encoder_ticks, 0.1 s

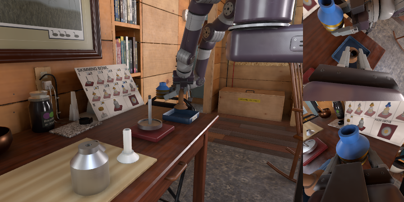R joints 33 83 26 55 -84 -66 17, 547 -265 860, 66 65 -37, 70 -71 0, 79. L joints -44 37 73 41 125 12 41, 417 -207 908, 30 -53 -79, -87 -50 0, 25. Torso joints 834. Base. Camera 12 752 1103, 50 -83 -23, -86 -52 -1
2423,2992,2345,2676,1087,1302,2240,79,1550,2466,2874,2515,3471,2189,2516,25,834,0,0,2048

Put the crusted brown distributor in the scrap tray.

2423,2992,2345,2676,1087,1300,2239,68,1546,2508,2889,2458,3491,2189,2499,14,834,0,0,2048
